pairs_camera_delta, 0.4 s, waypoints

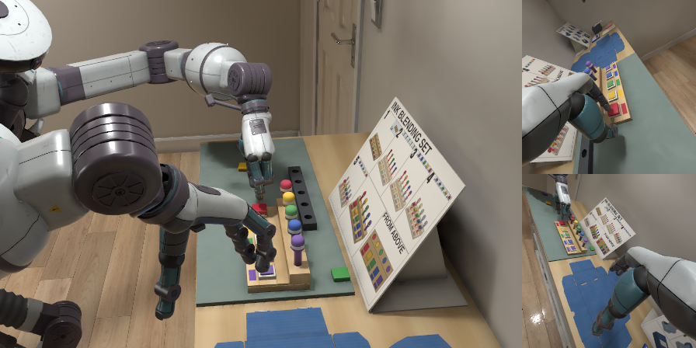R -62 134 750, 3 88 48, 74 -34 58, 119, tips 21 -14 152, 30 130 154, 6 130 155. L -9 30 1379, 4 89 46, -26 -43 86, 21, tips 22 -29 153, 23 -86 155, 8 -54 91. Base. Camera 763, -3 -88 -48

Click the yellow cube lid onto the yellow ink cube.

R: position x=+0 y=+0 z=+0 rotation rx=-0.1 ry=+0.0 rz=+0.0 thumb thumb_x=+0 thumb_y=+0 thumb_z=+0 index index_x=+0 index_y=+0 index_z=+0 | L: position x=-13 y=-42 z=+70 rotation rx=-0.9 ry=-23.1 rz=-12.5 thumb thumb_x=+0 thumb_y=+0 thumb_z=+0 index index_x=-1 index_y=+0 index_z=+0 middle middle_x=+0 middle_y=+0 middle_z=+1 | base forward=+0 left=+0 turn_left=+0.0
